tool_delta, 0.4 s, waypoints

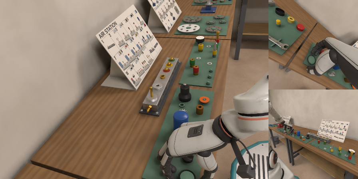R 74 577 365, 0 100 0, -93 -1 37, 66, tips 21 23 177, 34 110 178, 9 110 178, -14 57 94, -30 55 85. Base. Camera 598, -8 58 81, 99 13 0

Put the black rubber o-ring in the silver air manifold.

R500499500501500501488t500505500i500493500m500493500r500500500l501500500 B500500500
